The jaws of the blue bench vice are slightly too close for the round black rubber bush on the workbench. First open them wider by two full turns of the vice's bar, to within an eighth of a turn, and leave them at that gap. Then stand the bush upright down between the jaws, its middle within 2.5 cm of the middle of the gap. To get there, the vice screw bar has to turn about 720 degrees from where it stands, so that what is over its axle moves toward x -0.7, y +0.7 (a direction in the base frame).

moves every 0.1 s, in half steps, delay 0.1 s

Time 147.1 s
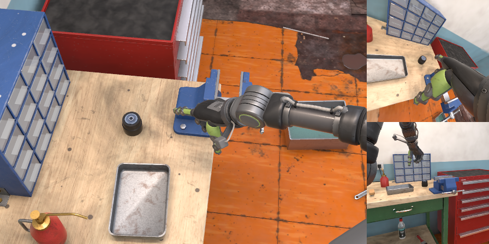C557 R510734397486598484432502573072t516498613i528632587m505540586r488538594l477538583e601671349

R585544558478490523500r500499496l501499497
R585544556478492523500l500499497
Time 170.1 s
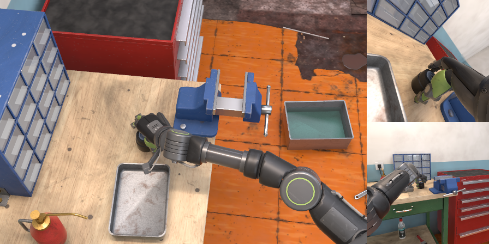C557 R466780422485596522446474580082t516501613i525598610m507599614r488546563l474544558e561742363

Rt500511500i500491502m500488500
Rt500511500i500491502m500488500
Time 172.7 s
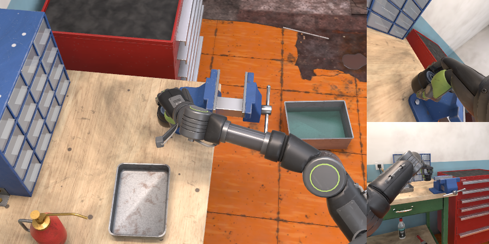C557 R486757431491596525464474590054t516511613i526584613m506579614r488548555l474546551e573728366

R577426521498522500500t504538490i499489500m500484496
R581436521498522500500t504542488i499484500m500480495
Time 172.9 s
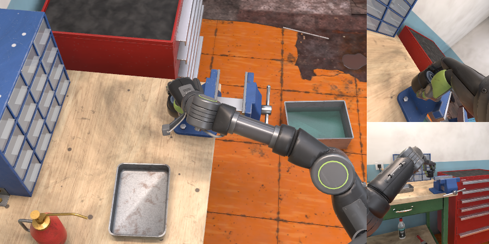C557 R494749434492597525471474592054t516511613i526584613m506578614r488548555l474546551e577725366

R589454524498522498500
R596472529498522498500
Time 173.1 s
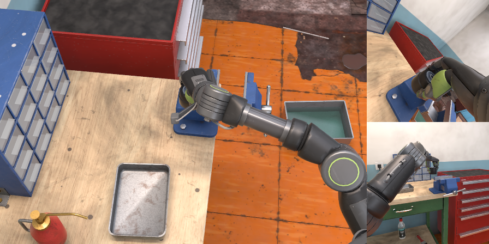C557 R503744436494597524479475594053t516511613i526583613m506578614r488548555l474546551e582722367

R597494533498522498500t505541489i498486500
R593510535496520500500t505539490i498487500m500482495
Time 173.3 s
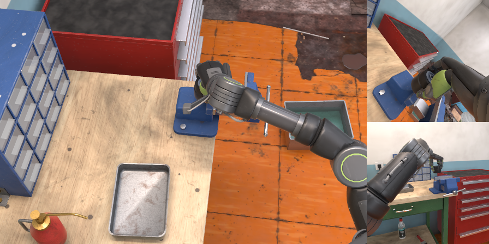C557 R513743440497597524486476596054t516511613i526583614m506577614r488548555l474546551e588720368

R578516533496518500500t504537491i498488500m500483496
R562516527498514498500t504535492i499489500m500485496
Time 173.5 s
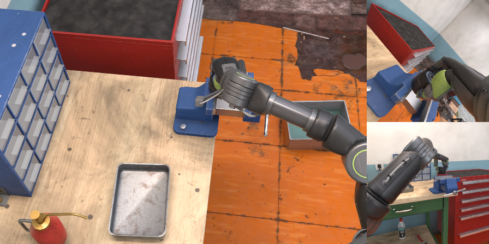C557 R522745444497597522493477597054t516510614i526583614m506577614r488548555l474546551e594720370

R534508512500508498500t503534493
Rt503533493i499490500m500486496
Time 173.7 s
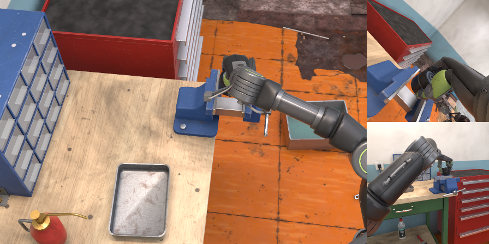C557 R527746446499597522496478597054t516510614i526583613m506577614r488548555l474546551e596720370

Ri499491500
hold
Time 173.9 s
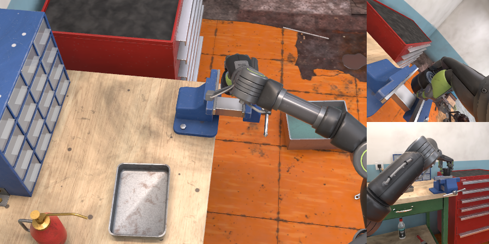C557 R527746446499597522496478597054t516511613i526583613m506578614r488548555l474546551e596720370

Rt503536492i499490500m500485496
Rt504538491i498489500m500483496
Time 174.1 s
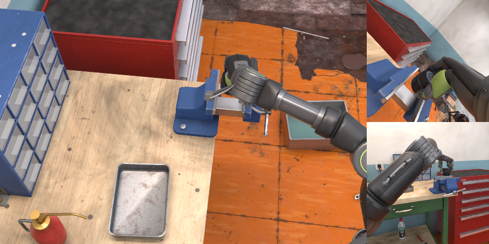C557 R527746446499597522496478597053t516511613i526583613m506578614r488548555l474546551e596720370

R500500496t504539490i498488500
hold
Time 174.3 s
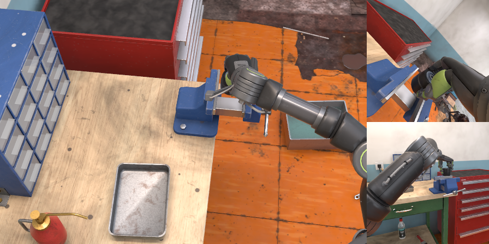C557 R527746446499597522496478597053t516511614i525583613m506578615r488548555l474546551e596720370

Rt503538490
R499498494
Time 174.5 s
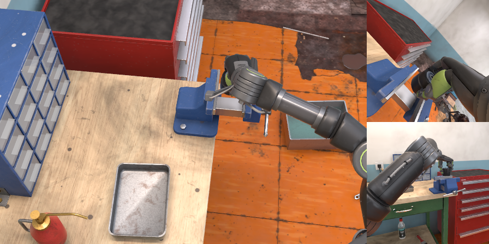C557 R527746446499597522496478597053t516511613i525583613m506578615r488548555l474546551e596720370

Rt503537491i499488500
R500498496
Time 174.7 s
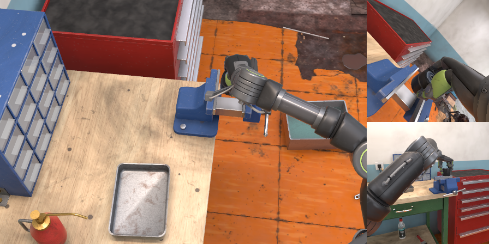C557 R527746446499597522496478597054t516511613i525583613m506578615r488548555l474546551e596720370

hold
R500510496t503536492i499489500
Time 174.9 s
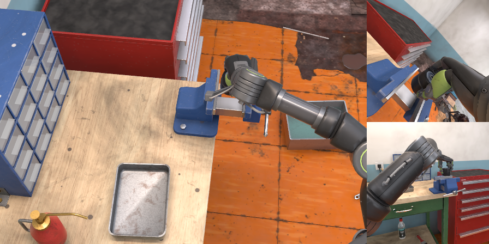C557 R527746446499597522496478597054t516511613i525583613m506578615r488548555l474546551e596720370

R499530494
R499550494
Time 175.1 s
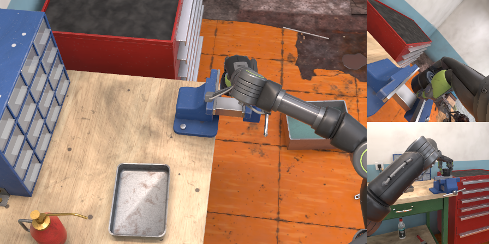C557 R526748446499597522496478597053t516511613i525583613m506578615r488548555l474546551e597721371

R500560496
R500558496
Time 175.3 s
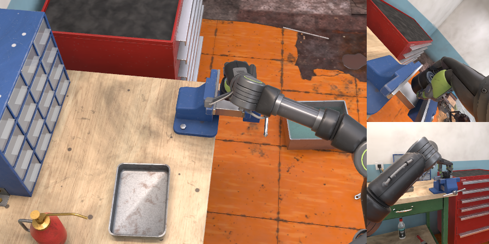C557 R526755446499597522496478597053t516511613i525582613m506578615r488548555l474546551e598722372

R500548496
R500538496
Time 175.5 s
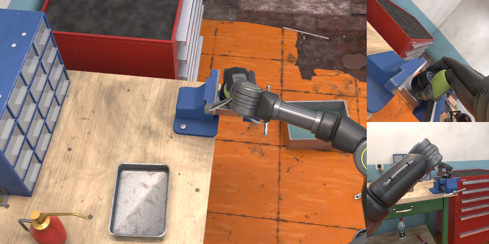C557 R526760446499597522496478597053t516511613i525582613m506578615r488548555l474546551e599723372

R502532496
R500520496
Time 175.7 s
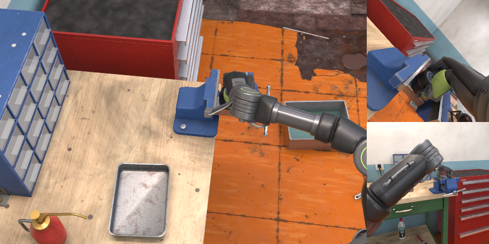C557 R526764446499597522496478597053t516511613i525582613m506578615r488548555l474546551e599724373

R500508496
hold
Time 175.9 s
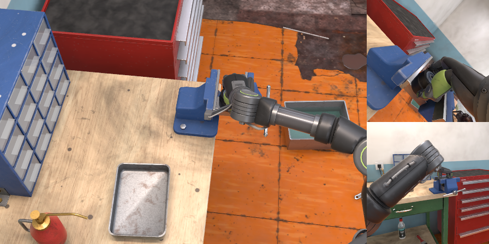C557 R526765446499597522496478597053t516511613i525582613m506578615r488548555l474546551e599724373

hold
Rt502519498i499495500m500492498
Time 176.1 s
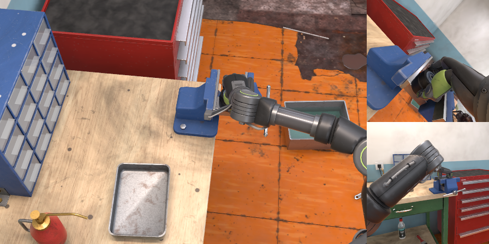C557 R526765446499597522496478597053t515511613i525582613m506578615r488548555l474546551e599724373

Rt501500500i500499500m500499500
Rt500499500i500501500m500501500
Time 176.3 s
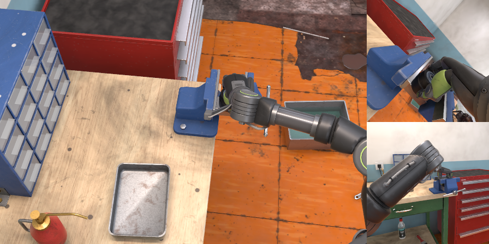C557 R526765446499597522496478597055t516510613i526583613m506578615r488548555l474546551e599724373

R502502496t500499500i500501500m500501500
Rt500499500i500502500m500502500
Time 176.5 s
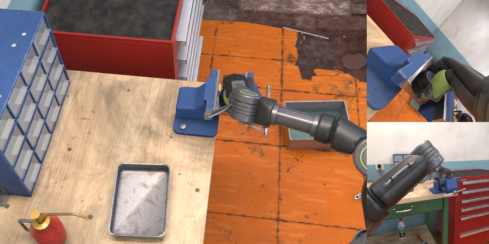C557 R526765446499597522496478597058t516508613i526585613m506580615r488548555l474546551e599724373

Rt500498500i500502500m500502500
Rt500495499i500508498m500513499r500498502l500499501
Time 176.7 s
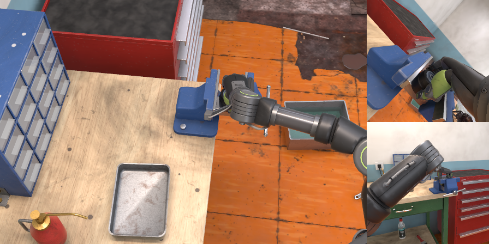C557 R526765445499597522496478597061t516508613i526588613m506581615r488548555l474546551e599724373

R500502498t500494499i499514496m501517499r500499503l500499505
Rt500496500i499515496m501513500r500499507l500499504
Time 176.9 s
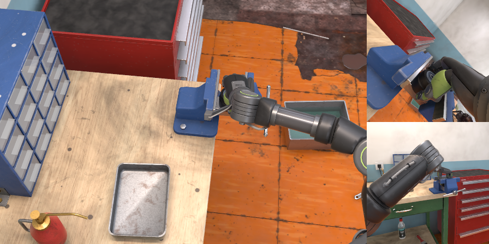C557 R526765445499597522496478597071t516504613i526592612m506591614r488547557l474545553e599724373

Rt501499500i500511496r500500507
Ri500502499m500501500l500500502
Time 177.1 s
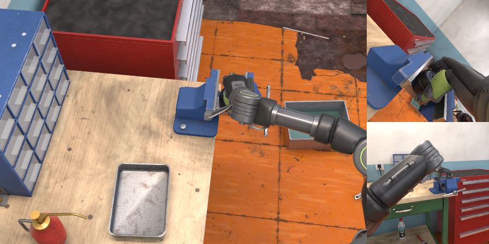C557 R526765445499597522496478597081t516502613i525601609m507597614r488546562l474544555e599724373

Ri500496501r499500506l500500502
R502488496i500495502l500500502
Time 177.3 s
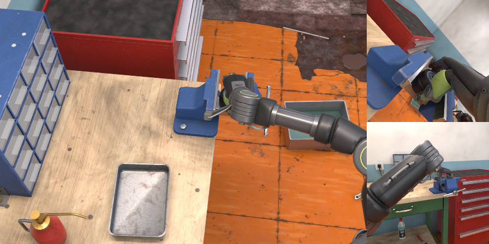C557 R526765445499597522496478597079t516503613i525600609m507597614r488546564l474544556e599724373

R501466494i500495502l500500502
R501438490502500502500r500500502
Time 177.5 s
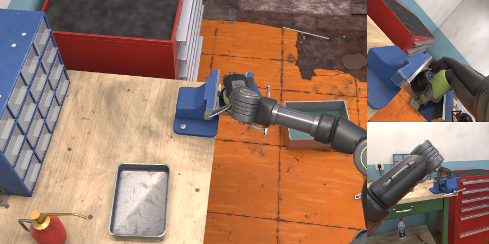C557 R527762445499597522496478597078t516503613i525597611m507597614r487546567l474544557e599723373

R498414486505500505500r500500498
R500400486511500509500t500501500r501500497
